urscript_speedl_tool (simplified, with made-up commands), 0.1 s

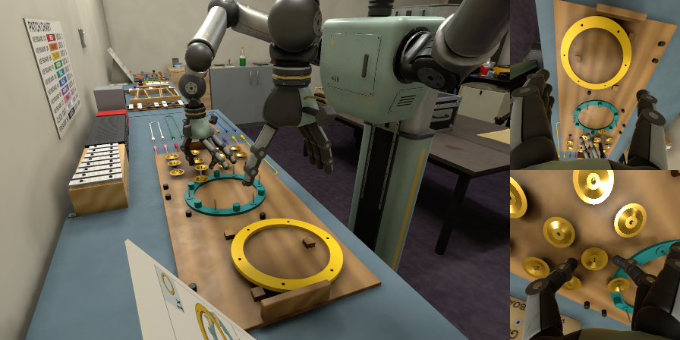R -168 380 846, 3 100 -1, 91 -3 -41, 53, tips 0 -36 145, 23 103 129, 0 35 147, -23 103 129. L 57 227 477, 0 100 0, -90 0 -43, 126, tips 0 76 145, 23 -74 147, 0 -74 147, -23 -74 147. Base. Camera 1239, 0 43 90, 100 0 0

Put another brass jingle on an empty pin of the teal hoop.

right: speedl(in_tool([0.002, 0.000, 0.022, 0.00, 0.00, 0.00]), a=5)
right: rq_move(146)
right: set_thumb([0.000, 0.000, 0.000])
right: set_index([0.000, 0.000, 0.000])
right: set_middle([0.000, 0.000, 0.000])
right: set_ring([0.000, 0.000, 0.000])
left: speedl(in_tool([0.000, 0.000, 0.000, 0.00, 0.00, 0.00]), a=5)
left: rq_move(0)
left: set_thumb([0.000, 0.000, 0.000])
left: set_index([0.000, 0.000, 0.000])
left: set_middle([0.000, 0.000, 0.000])
left: set_ring([0.000, 0.000, 0.000])
set_base([0.000, 0.000, 0.00])
